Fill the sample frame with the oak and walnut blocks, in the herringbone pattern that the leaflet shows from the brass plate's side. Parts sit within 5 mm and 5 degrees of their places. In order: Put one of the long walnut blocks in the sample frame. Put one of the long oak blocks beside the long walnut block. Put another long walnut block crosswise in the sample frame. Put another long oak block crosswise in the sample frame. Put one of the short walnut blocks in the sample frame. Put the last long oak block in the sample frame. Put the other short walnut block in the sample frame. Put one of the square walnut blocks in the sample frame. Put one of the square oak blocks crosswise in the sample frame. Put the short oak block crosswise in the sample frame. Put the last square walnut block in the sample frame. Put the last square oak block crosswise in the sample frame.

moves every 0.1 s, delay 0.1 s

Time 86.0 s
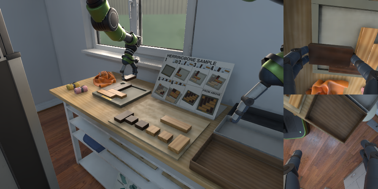C525 R572558337500600500600500492126t500425646i512574647m488574647e510470324 L479596533503600501433503426090t500553645i512446647m488446647e457507473

R498530499e500530500 L499529499e501529501
R497525499e499533500 L498525499e500532498
R497517499e498530500 L498517498e499526498
Re498519500
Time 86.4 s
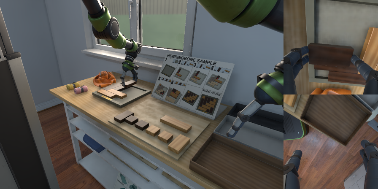C525 R572568337500600500600500492126t500425646i512574647m488574647e510480324 L479606533503600501433503426090t500553645i512446647m488446647e457517473

hold
L499500499
hold
hold
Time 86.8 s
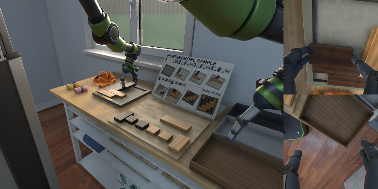C525 R572569337500600500600500492126t500425646i512574647m488574647e510482324 L479608533503600501433503426090t500553645i512446647m488446647e457519472

hold
L499500498500501499500
R497499498
L498502498
L499502499
